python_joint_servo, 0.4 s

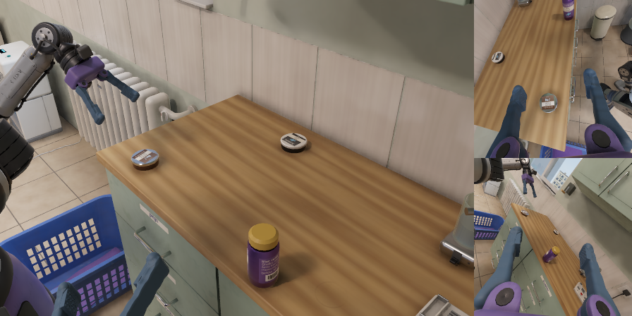R joints 45 33 -15 126 -70 64 -43, 372 -74 1152, 0 100 -7, 91 3 42, 100. L joints 121 142 -73 125 -57 92 -34, 191 511 1054, 70 -33 -64, -45 -89 -3, 100. Torso joints 155. Camera 537 -393 1535, -7 82 -56, 100 7 -2
right.servo_j([0.780, 0.569, -0.260, 2.195, -1.229, 1.125, -0.758])
right.gripper.move(0.100)
left.servo_j([2.104, 2.482, -1.278, 2.189, -0.995, 1.612, -0.600])
left.gripper.move(0.100)
torso.move(0.155)

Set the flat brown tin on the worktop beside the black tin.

right.servo_j([0.779, 0.569, -0.260, 2.195, -1.229, 1.125, -0.759])
left.servo_j([2.112, 2.450, -1.524, 2.000, -1.122, 1.665, -0.921])
